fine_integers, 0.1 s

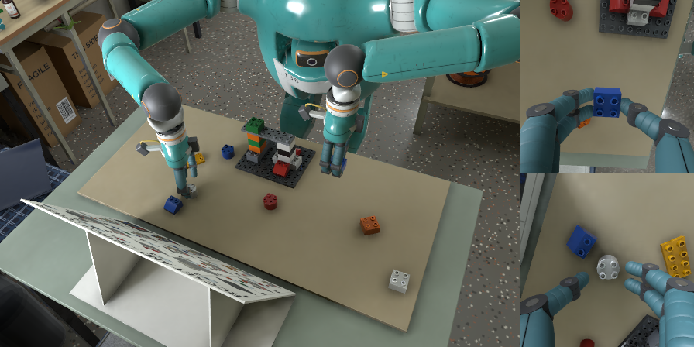R 558 -148 54, 0 0 -100, -90 -44 0, 43, tips 0 -31 145, 12 30 146, -12 29 146. L 450 169 120, 0 0 -100, -100 6 0, 27, tips 0 22 145, 12 -22 146, -12 -22 146. Base. Camera 1056 305 784, -59 -31 -75, -38 92 -8
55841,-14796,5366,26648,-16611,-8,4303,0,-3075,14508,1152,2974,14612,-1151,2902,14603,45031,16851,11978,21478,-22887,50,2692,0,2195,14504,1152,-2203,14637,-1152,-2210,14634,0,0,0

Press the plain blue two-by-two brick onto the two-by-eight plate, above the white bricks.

55815,-14799,5356,26648,-16613,-14,4321,0,-3092,14508,1152,2994,14611,-1151,2841,14600,43922,13928,12699,21352,-22948,157,1213,0,1250,14190,1152,-1481,14426,-1152,-1487,14413,17,3,0
